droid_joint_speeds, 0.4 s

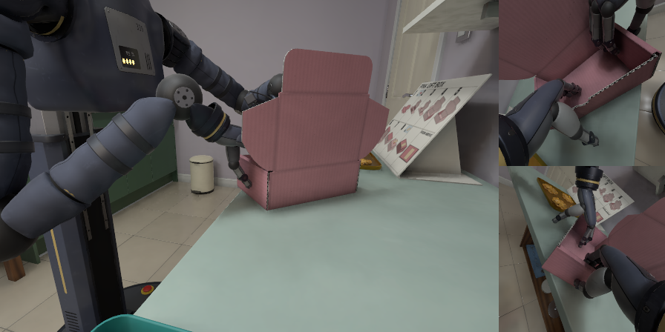R joints 1 13 -31 135 13 -78 1, 392 -23 840, 18 14 -97, 75 62 23, 13, tips 15 33 123, 21 60 124, 4 61 124, -12 61 120, -27 61 109. L joints 43 44 -57 117 54 -72 10, 457 121 825, -7 11 -99, -64 76 13, 96, tips 15 12 123, 21 -106 124, 4 -107 125, -12 -107 121, -28 -105 102. Torso joints 655. Base. Camera 496 -507 1011, -22 94 -27, 97 24 1

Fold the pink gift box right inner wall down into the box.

[0.52, 0.00, -0.24, -0.25, 0.17, -0.67, 0.32, 0.79, -0.001, -0.011, -0.001, 0.000, 0.010, 0.000, 0.000, 0.010, 0.000, 0.000, 0.009, 0.000, 0.000, 0.012, 0.000, 0.00, 0.00, 0.00, 0.01, 0.00, -0.01, 0.01, 0.00, 0.000, 0.000, 0.000, 0.000, 0.000, 0.000, -0.004, 0.003, 0.000, 0.000, 0.000, 0.000, 0.000, 0.000, 0.000, -0.001, 0.000, 0.000, 0.000]
